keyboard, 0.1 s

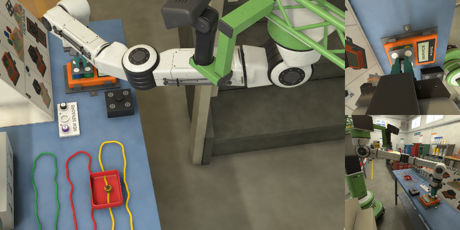R -245 1339 1275, 0 100 0, 98 0 18, 12. Base. Camera 1417, 3 78 62, 100 -4 0

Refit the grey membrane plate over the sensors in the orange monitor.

> f2 x12
